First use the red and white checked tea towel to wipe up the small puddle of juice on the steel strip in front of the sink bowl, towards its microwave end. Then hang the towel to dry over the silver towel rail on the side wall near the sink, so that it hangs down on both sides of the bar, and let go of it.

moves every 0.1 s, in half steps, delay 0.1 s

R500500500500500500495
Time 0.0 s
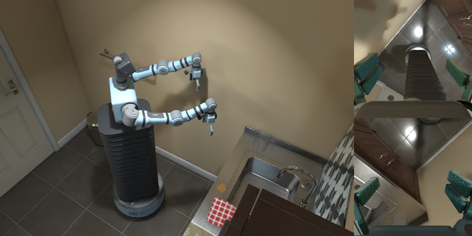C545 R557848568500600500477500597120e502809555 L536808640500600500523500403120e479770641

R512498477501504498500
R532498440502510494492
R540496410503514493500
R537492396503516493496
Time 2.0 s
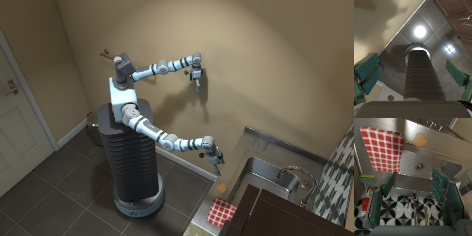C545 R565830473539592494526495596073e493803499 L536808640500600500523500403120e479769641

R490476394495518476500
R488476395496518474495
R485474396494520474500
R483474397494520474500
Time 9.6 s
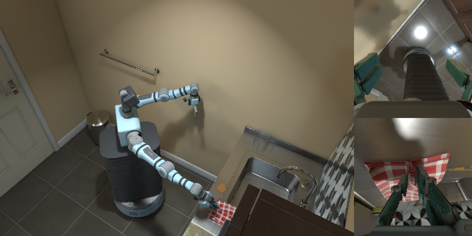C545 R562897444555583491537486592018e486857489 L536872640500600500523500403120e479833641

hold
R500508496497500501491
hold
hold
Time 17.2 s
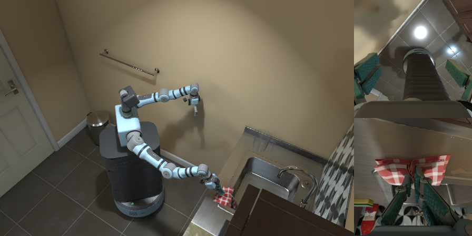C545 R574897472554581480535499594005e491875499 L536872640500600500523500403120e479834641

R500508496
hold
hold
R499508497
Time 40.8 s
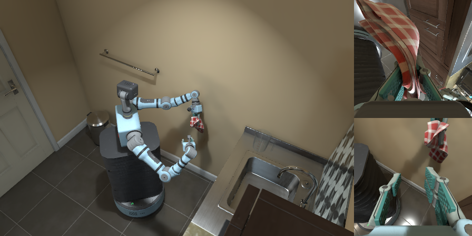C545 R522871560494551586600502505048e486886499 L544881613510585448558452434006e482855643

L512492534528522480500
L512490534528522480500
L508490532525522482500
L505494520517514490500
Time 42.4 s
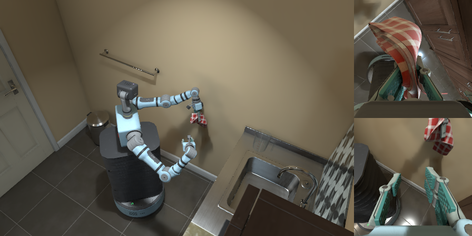C545 R522871560494551586600502505048e486886499 L547879622517593467534463413006e482849641

hold
hold
hold
hold
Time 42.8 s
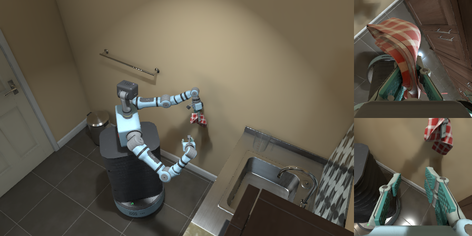C545 R522871560494551586600502505048e486886499 L547879622517593467534463414006e482849641

hold
hold
hold
hold
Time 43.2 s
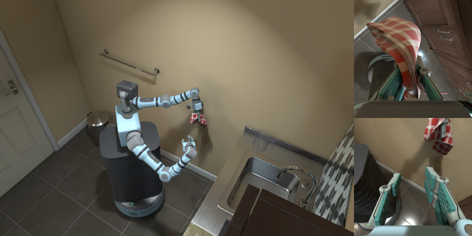C545 R522871560494551586600502505048e486886499 L547879622517593467534463414006e482849641

hold
hold
hold
hold
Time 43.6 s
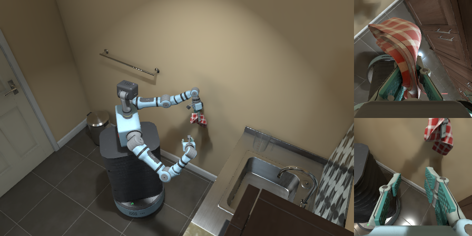C545 R522871560494551586600502505048e486886499 L547879622517593467534463414006e482849641

hold
hold
hold
hold
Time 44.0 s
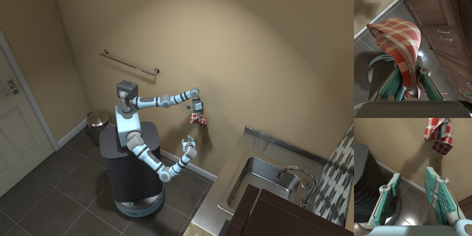C545 R522871560494551586600502505048e486886499 L547879622517593467534463414006e482849641

hold
hold
hold
hold
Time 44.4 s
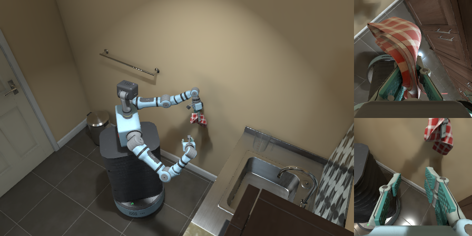C545 R522871560494551586600502505048e486886499 L547879622517593467534463414006e482849641

hold
hold
hold
hold
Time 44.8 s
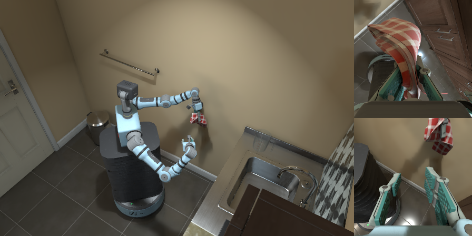C545 R522871560494551586600502505048e486886499 L547879622517593467534463414006e482849641

hold
hold
hold
hold
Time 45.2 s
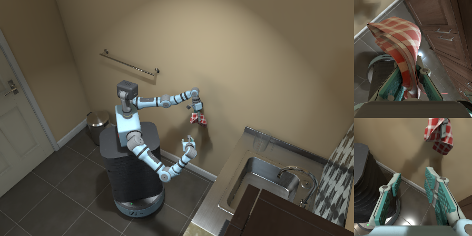C545 R522871560494551586600502505048e486886499 L547879622517593467534463414006e482849641

L504492514512510492500
L506486528523522487500
L507480534528526485500
L507476534526526485500
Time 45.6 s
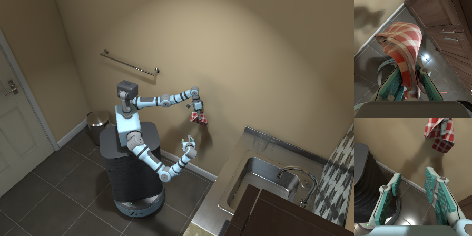C545 R522871560494551586600502505048e486886499 L548877626519595475524471407006e482848641

L507472534528528485500
L507470534529528486500
L508464532529526486500
L506460532528526489500
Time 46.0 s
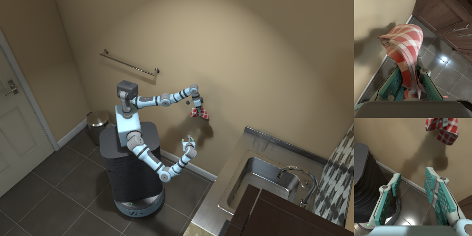C545 R522871560494551586600502505048e486886499 L549871633525596489503488401006e481845641

L506452532530528488500
L504446531530526488500
L503438530529526486500
L503432530529526486500
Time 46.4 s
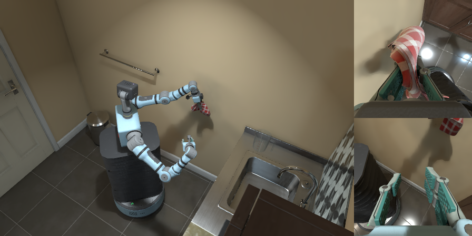C545 R522871560494551586600502505048e486886499 L550861639533594503484509402006e480839640

L500424529532524487500
L496418529532522487500
L491408528532522487500
L489400527533520487500
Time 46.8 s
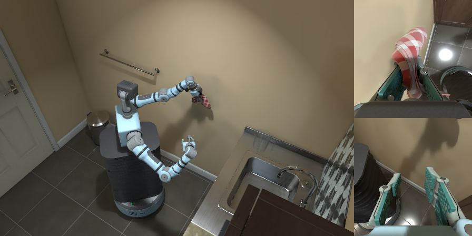C545 R522871560494551586600502506048e486886499 L550842646544588518467534412006e478830639

R498498501 L484394527533518487500
L479390525533516487500
L471388527533512487500
L466390527533508487500
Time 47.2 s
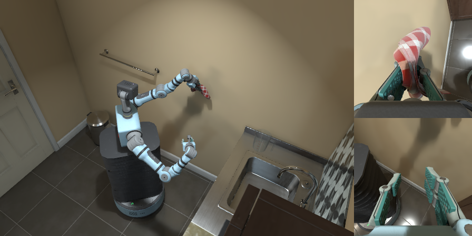C545 R522871560494551586600502506048e486886499 L546822651554579530462554425006e474821639

L462392527533504487500
L456392529534500488500
L451398532532496489500
L445400534535494490500
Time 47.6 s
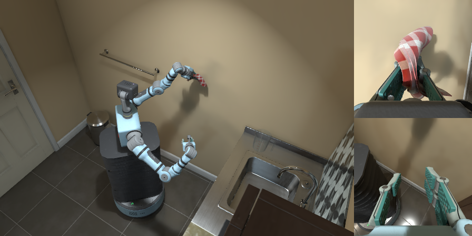C545 R522871560494551586600502506048e486886499 L538800657561565545465573441006e469812637

L438402538536488492500
L435412541535484495500
L433418545534480497500
R500500500 L429426546533476500500
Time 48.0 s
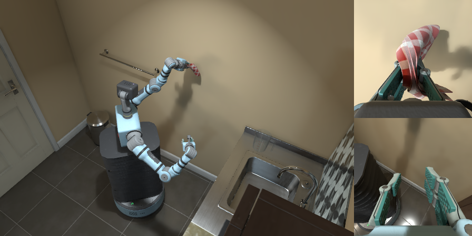C545 R521871560494551586600502506048e486886499 L524780665559549564473587459006e463805636

L424434551532472503500
L423444552530470503500
L424454549527468505500
L424464549524466509500
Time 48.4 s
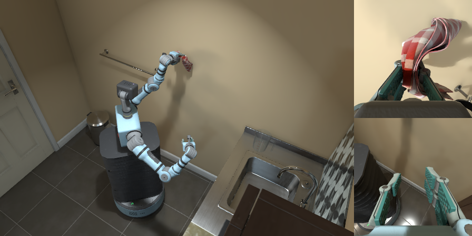C545 R521871560494551586600502506048e486886499 L508767676545534583477594474006e460802636

L422472550521464512500
L421482548518464514500
L419492549514462516500
L421500548510460517500
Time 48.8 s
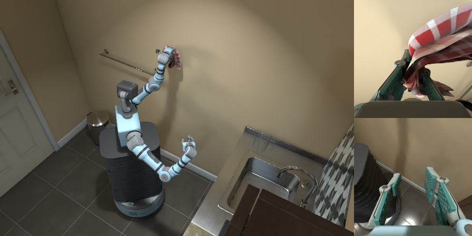C545 R521871560494551586600502505048e486886499 L492761686521525595474595481006e462804638

L421510548507460519500
L419518549502462519500
L415528551498462519500
L414536551494460520500
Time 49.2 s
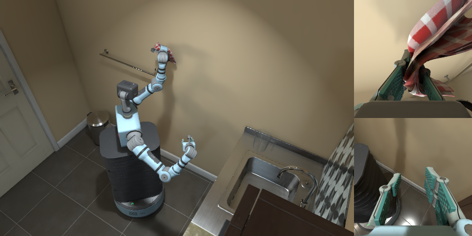C545 R522871560494551586600502505048e486886499 L475763695494522597467592477006e466808643

L410544553490462520500
L410548553488464517500
L408552554488464517500
L410552553488466517500
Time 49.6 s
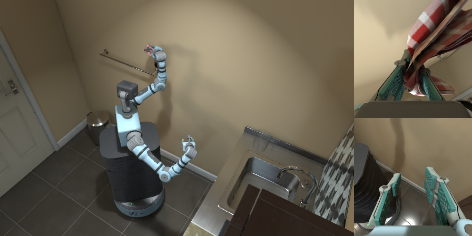C545 R522871560494551586600502505048e486886499 L455772707467526591463585462006e470816653

L406550553490466516500
L404546554490466516500
L401538553493466519500
L407530546496468520500
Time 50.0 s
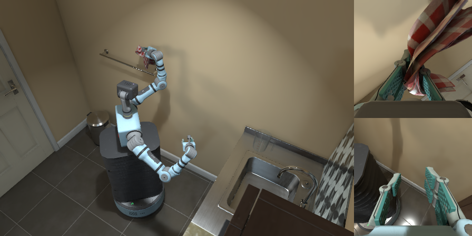C545 R522871560494551586600502505048e486886499 L436782718445527579464578448006e471825668

L440516528497478512500
L477506508498490505500
hold
L503498496
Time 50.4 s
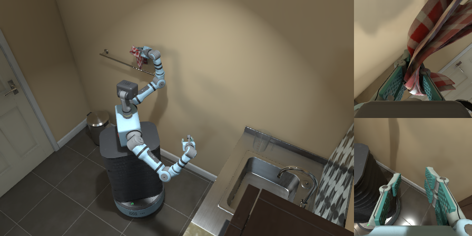C545 R521871560494551586600502505048e486886499 L425785723434524571465574443006e468831679

hold
hold
hold
L500500500
